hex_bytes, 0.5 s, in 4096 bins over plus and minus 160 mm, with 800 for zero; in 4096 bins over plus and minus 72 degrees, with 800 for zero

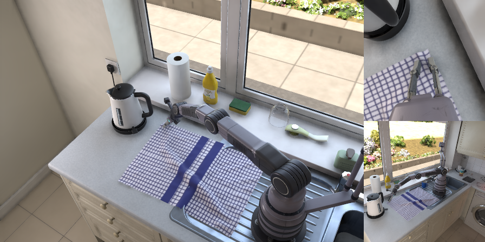R -164 1247 1204, -41 84 35, 66 1 75, 18. Camera 1272, -5 71 70, 100 7 0

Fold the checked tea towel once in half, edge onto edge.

7C887C45C7F375B91AB6C
